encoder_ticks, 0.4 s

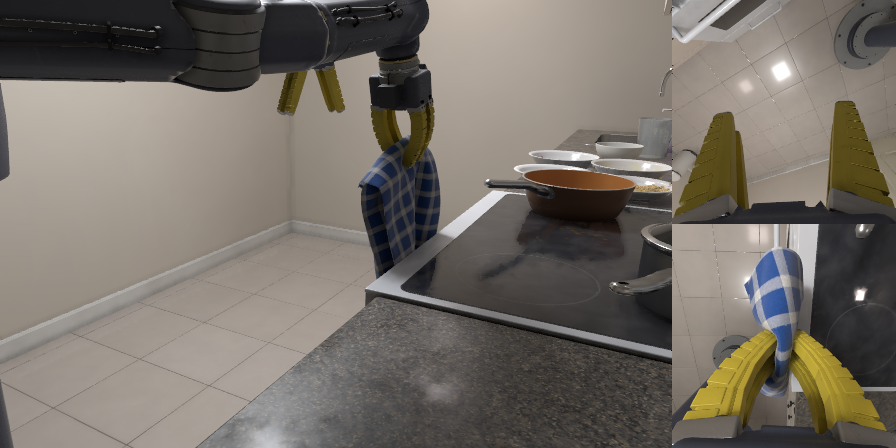R joints 87 -17 -72 38 -139 102 -33, 715 224 1071, 14 20 -97, 81 -58 0, 4. L joints 82 68 -65 95 141 -138 27, 542 520 1128, 0 0 -100, -79 -61 0, 110. Camera 577 -697 1226, 2 96 -28, 100 -2 1
3032,1854,1226,2484,471,3212,1676,4,2979,2820,1313,3134,3652,477,2355,110

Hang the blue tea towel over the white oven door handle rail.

2996,1841,1232,2391,482,3130,1629,2,2979,2820,1313,3134,3652,477,2355,110
